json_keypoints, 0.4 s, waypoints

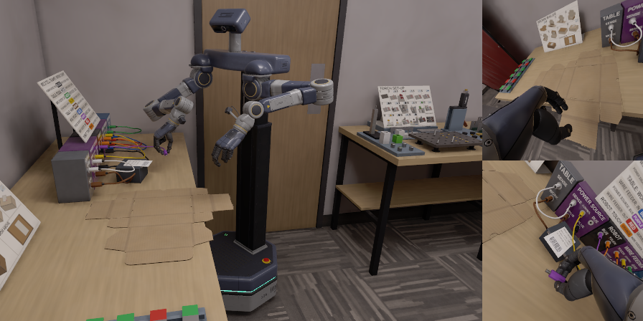R 408 -59 115, -11 -4 -99, 91 -42 -8, 10, tips 15 34 124, 23 59 125, 7 59 126, -10 43 56, -22 42 51. L 382 333 172, 2 -21 -98, -100 -9 0, 28, tips 15 -26 124, 24 -68 125, 6 -69 125, -10 -40 66, -21 -39 60. Base. Camera 1221 1361 667, -63 -69 -35, -74 67 2
{"right": {"points": [421.2, -54.0, 233.7, 394.6, -52.3, 115.7, 422.1, -65.0, 113.3], "thumb": [15.4, 33.7, 124.2], "index": [23.1, 59.2, 125.4], "middle": [6.9, 59.0, 125.7], "ring": [-9.7, 42.5, 55.8], "little": [-22.0, 41.7, 51.1]}, "left": {"points": [380.2, 357.7, 288.9, 358.3, 331.0, 171.5, 406.2, 335.2, 171.5], "thumb": [14.7, -25.5, 124.0], "index": [23.8, -68.5, 125.0], "middle": [6.2, -68.9, 125.0], "ring": [-9.7, -40.0, 66.2], "little": [-21.5, -38.8, 59.9]}, "base": [0.0, 0.0, 0.000]}

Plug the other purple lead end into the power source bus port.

{"right": {"points": [459.5, -99.3, 249.6, 436.8, -75.3, 133.9, 447.7, -91.6, 130.0], "thumb": [17.0, 53.2, 117.0], "index": [21.7, 50.2, 122.0], "middle": [5.9, 48.8, 121.3], "ring": [-9.9, 42.0, 56.4], "little": [-21.4, 40.9, 51.8]}, "left": {"points": [380.2, 357.0, 289.2, 358.1, 330.3, 171.8, 406.3, 334.5, 171.8], "thumb": [14.8, -25.3, 124.1], "index": [23.8, -68.1, 125.0], "middle": [6.2, -68.2, 124.9], "ring": [-9.8, -40.0, 65.7], "little": [-21.3, -38.8, 60.0]}, "base": [0.0, -0.1, 0.001]}
